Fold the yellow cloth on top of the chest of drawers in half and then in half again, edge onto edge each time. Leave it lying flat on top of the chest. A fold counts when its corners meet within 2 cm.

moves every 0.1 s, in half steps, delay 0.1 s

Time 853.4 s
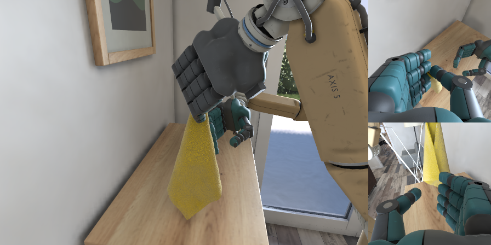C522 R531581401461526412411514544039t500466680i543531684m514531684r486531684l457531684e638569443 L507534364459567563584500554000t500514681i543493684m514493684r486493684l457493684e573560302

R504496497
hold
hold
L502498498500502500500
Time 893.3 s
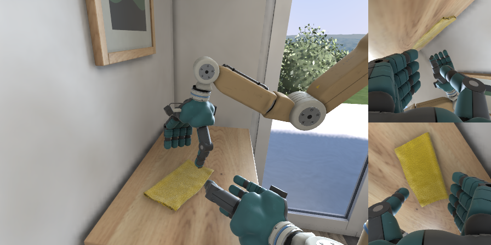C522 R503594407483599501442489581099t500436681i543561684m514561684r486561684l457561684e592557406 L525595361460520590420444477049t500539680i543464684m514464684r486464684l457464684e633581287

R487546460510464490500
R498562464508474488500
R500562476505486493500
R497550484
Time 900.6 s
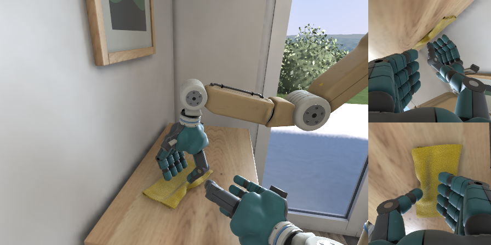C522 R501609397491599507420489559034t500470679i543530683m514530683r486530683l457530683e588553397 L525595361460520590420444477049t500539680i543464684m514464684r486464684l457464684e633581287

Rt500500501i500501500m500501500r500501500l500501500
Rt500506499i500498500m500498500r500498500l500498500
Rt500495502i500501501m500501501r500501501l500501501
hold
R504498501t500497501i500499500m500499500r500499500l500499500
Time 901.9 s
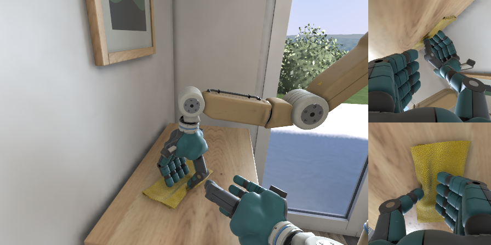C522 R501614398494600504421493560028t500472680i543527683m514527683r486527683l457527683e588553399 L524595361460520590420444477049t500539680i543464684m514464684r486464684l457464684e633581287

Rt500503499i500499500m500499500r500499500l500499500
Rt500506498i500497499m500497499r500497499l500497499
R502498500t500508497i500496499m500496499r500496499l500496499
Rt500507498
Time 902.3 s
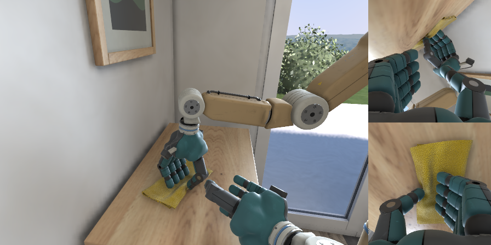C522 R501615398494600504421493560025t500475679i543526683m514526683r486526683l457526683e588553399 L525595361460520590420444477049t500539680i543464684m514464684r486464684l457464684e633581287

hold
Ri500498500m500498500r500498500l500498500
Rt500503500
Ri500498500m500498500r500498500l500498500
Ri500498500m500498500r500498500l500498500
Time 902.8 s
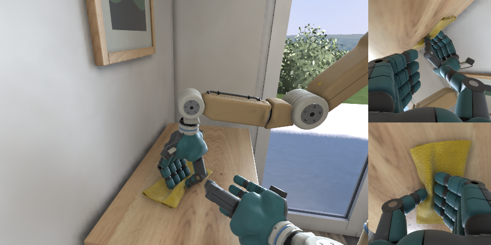C522 R501615398494600504421493560014t500482678i543522682m514522682r486522682l457522682e588553399 L525595361460520590420444477049t500539680i543464684m514464684r486464684l457464684e633581287

Rt500502500i500498500m500498500r500498500l500498500
Rt500502500i500498500m500498500r500498500l500498500
Rt500503500i500498500m500498500r500498500l500498500
Ri500498500m500498500r500498500l500498500
Ri500498500m500498500r500498500l500498500
Rt500502500i500498500m500498500r500498500l500498500
Rt500503500i500498500m500498500r500498500l500498500
Ri500498500m500498500r500498500l500498500
Ri500498500m500498500r500498500l500498500
Rt500502500i500497500m500497500r500497500l500497500
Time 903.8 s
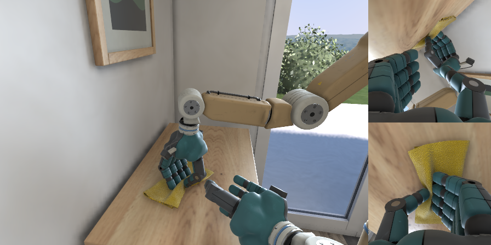C522 R501615398494600504421493560004t500487678i543517683m514517683r486517683l457517683e588553399 L525595361460520590420444477049t500539680i543464684m514464684r486464684l457464684e633581287

hold
Rt500503499
Ri500497499m500497499r500497499l500497499
R504494501t500503499
R502488502
R501480504
R497472505
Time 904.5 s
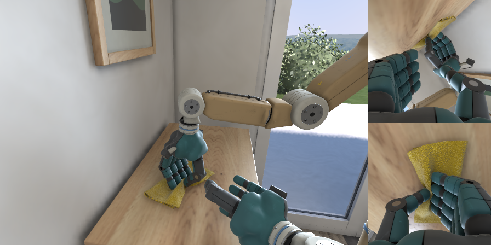C522 R501615398494600504421493560001t500488678i543515682m514515682r486515682l457515682e588553399 L525595361460520590420444477049t500539680i543464684m514464684r486464684l457464684e633581287

R493468507
R491466508
R491470508
R493474509t500503499
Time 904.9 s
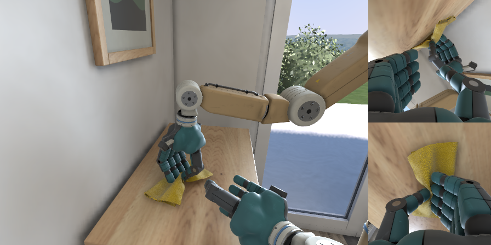C522 R499610399494600504421493560001t500488678i543515682m514515682r486515682l457515682e585550400 L525595361460520590420444477049t500539680i543464684m514464684r486464684l457464684e633581287

R495480509
R497486505
R500492502
hold
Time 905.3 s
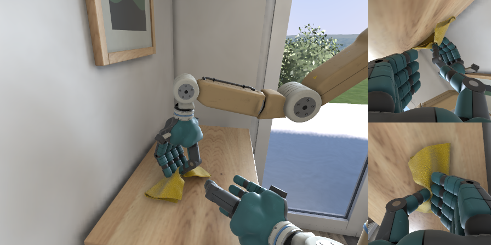C522 R497605401494600504421493560001t500488678i543515682m514515682r486515682l457515682e583548402 L525595361460520590420444477049t500539680i543464684m514464684r486464684l457464684e633581287

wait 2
Rt500508497i500496499m500496499r500496499l500496499
Rt500515493i500493498m500493498r500493498l500493498
R502494500
R502492500t500515493i500493498m500493498r500493498l500493498
R500490502
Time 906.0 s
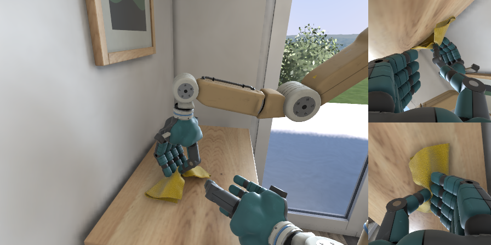C522 R497605401494600504421493560000t500489678i543513682m514513682r486513682l457513682e583548402 L525595361460520590420444477049t500539680i543464684m514464684r486464684l457464684e633581287

R501488504
R501488504
R500490502
Rm500493497r500493497
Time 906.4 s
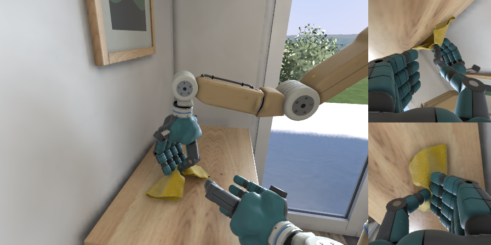C522 R496603401494600504421493560000t500489678i543513683m514513683r486513683l457513683e582547402 L525595361460520590420444477049t500539680i543464684m514464684r486464684l457464684e633581287

hold
R504496501
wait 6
R504500499
R508506497
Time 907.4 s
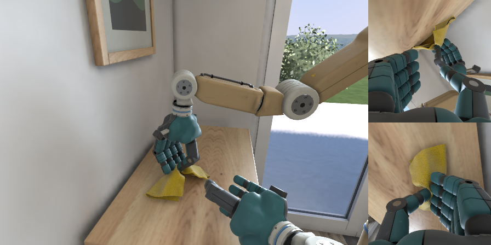C522 R496603402494600504421493560000t500489678i543513683m514513683r486513683l457513683e582547402 L525595361460520590420444477049t500539680i543464684m514464684r486464684l457464684e633581287

R511514494
R511520492
R513526492
R515528491
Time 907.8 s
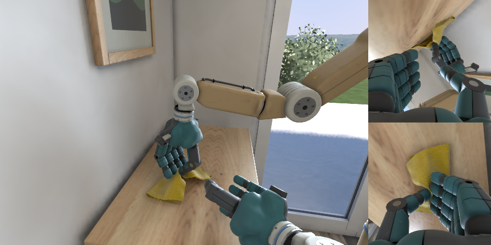C522 R497607400494600504421493560000t500489678i543513683m514513683r486513683l457513683e583548401 L525595361460520590420444477049t500539680i543464684m514464684r486464684l457464684e633581287

R517526491
R513522492500500500500
R511518494
R511514496
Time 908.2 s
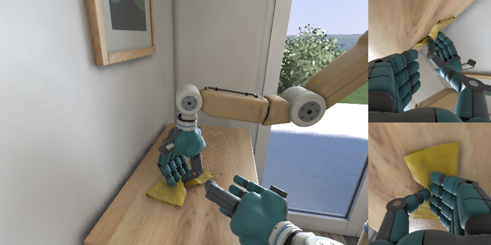C522 R500613399494600504421493560000t500489678i543513683m514513683r486513683l457513683e586551400 L525595361460520590420444477049t500539680i543464684m514464684r486464684l457464684e633581287

R508508497
R506502497
R504500499
hold
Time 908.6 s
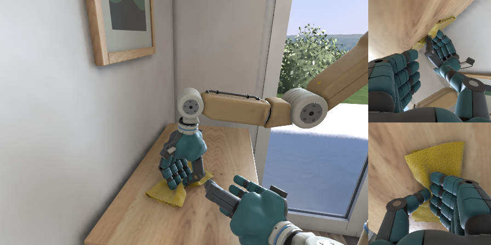C522 R500615398494600504421493560000t500489678i543513683m514513683r486513683l457513683e587552399 L525595361460520590420444477049t500539680i543464684m514464684r486464684l457464684e633581287

hold
hold
R502498502497500496500t500510495i500496498m500496498r500496498l500496498
R504496501492500491500t500498500i500501500m500501500r500501500l500501500
R506496499490500488500t500491503i500504501m500504501r500504501l500504501
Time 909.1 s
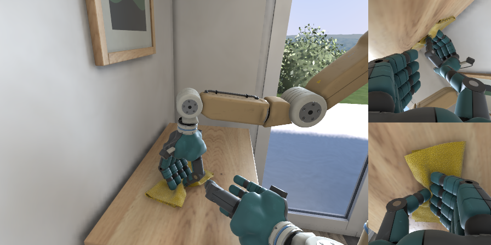C522 R500615398496600503420495560000t500489678i543513682m514513682r486513682l457513682e586551399 L525595361460520590420444477049t500539680i543464684m514464684r486464684l457464684e633581287

R508496499492500491500t500485503i500508501m500509501r500509501l500509501
R510496496495500495500t500488503i500504501m500505501r500505501l500505501
R511496494497500496500t500488502i500507501m500510501r500510501l500510501
R511496496497500496500t500496500i500503500m500506500r500506500l500506500
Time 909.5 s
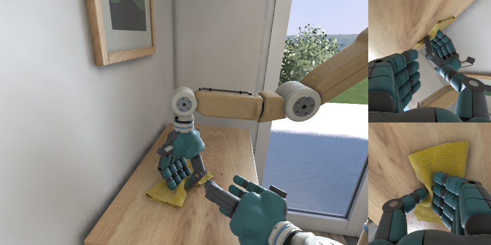C522 R501615397502600498421503561016t500478680i543519683m514519683r486519683l457519683e583548402 L525595361460520590420444477049t500539680i543464684m514464684r486464684l457464684e633581287

R511496494t500493500i500508500m500511500r500511500l500511500
R510498496498500498500t500498500i500504500m500506500r500506500l500506500
R510498496497500496500t500493500i500506500m500511500r500511500l500511500
R508496499t500493500i500504500m500511500r500511500l500511500
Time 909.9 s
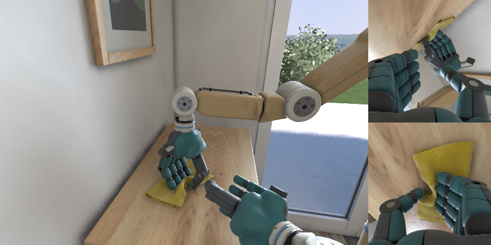C522 R503615396504600496421506561030t500473681i543528683m514528683r486528683l457528683e583548402 L525595361460520590420444477049t500539680i543464684m514464684r486464684l457464684e633581287

R506496499i500503500
hold
hold
Ri500496500m500502500r500502500l500502500
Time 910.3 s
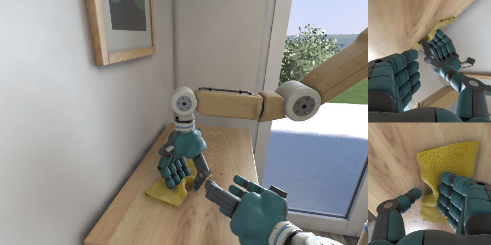C522 R503615396505600496421507561043t500466681i543536683m514536683r486536683l457536683e583547402 L525595361460520590420444477049t500539680i543464684m514464684r486464684l457464684e633581287

Ri500495500m500501500r500501500l500501500
Ri500494500m500500499r500500499l500500499
Rt500498500i500495500m500501500r500501500l500501500
R502494502498498498500i500495500m500501500r500501500l500501500
R501488504i500497500m500501500r500501500l500501500
R497482505m500500501
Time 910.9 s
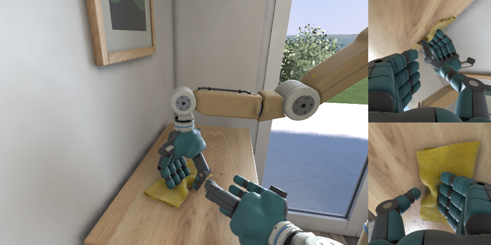C522 R503614396506600495420508560044t500465681i543535683m514535683r486535683l457535683e582547402 L525595361460520590420444477049t500539680i543464684m514464684r486464684l457464684e633581287

R497478505i500498500m500498500r500499500l500499500
R493476507r500498500l500498500
R490478512502500502500
R488486514503500504500
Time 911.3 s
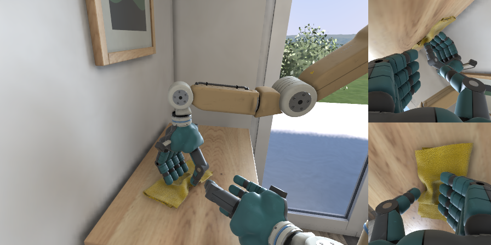C522 R501610398506600495420508560044t500464681i543534683m514534683r486534683l457534683e580544403 L525595361460520590420444477049t500539680i543464684m514464684r486464684l457464684e633581287

R490492512
R493494507501500504500
R498494502
R502496502
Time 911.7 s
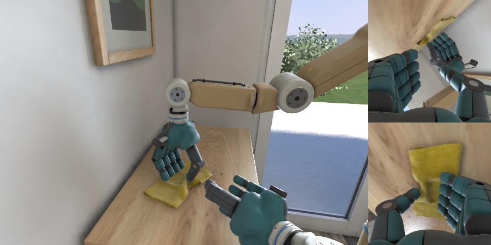C522 R498609400504600497420505560043t500464681i543533683m514533683r486533683l457533683e579542404 L524595361460520590420444477049t500539680i543464684m514464684r486464684l457464684e633581287

hold
hold
hold
R506498501502502502500t500502499
R509502505505502503500t500506499i500499500m500499500r500499500l500499500
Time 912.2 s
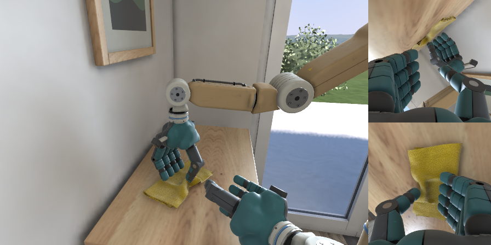C522 R498609400504600497420505560043t500464681i543533683m514533683r486533683l457533683e579542404 L525595361460520590420444477049t500539680i543464684m514464684r486464684l457464684e633581287

R509506503505500505500t500503499
R504508501505498507500t500504500i500496500m500496500r500496500l500496500
R504512499506500509500i500496500m500496500r500496500l500496500
R502512500508500511500i500496500m500496500r500496500l500496500
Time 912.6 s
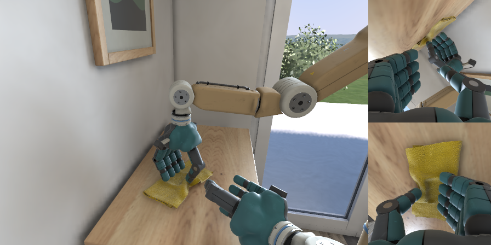C522 R498611401500600500420500560039t500468680i543532683m514532683r486532683l457532683e582546403 L525595361460520590420444477049t500539680i543464684m514464684r486464684l457464684e633581287

R504514499510500510500t500503499i500499500m500499500r500499500l500499500
R504512499508500511500t500509498i500497500m500497500r500497500l500497500
R504510501506500509500t500501500i500500501m500500501r500500501l500500501
R504508501503500506500t500505499i500498500m500498500r500498500l500498500
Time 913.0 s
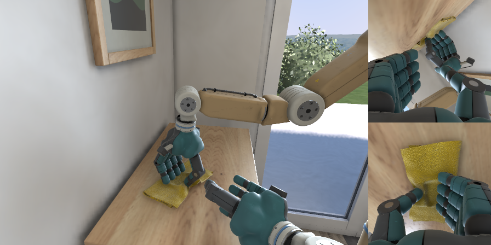C522 R498614401493600505421491560033t500470680i543529683m514529683r486529683l457529683e586551400 L525595361460520590420444477049t500539680i543464684m514464684r486464684l457464684e633581287

R502506500500500500500t500496501i500499500m500499500r500499500l500499500
R502506502497500496500t500495502i500499500m500499500r500499500l500499500
Rt500494502
R504504501500500498500t500494502
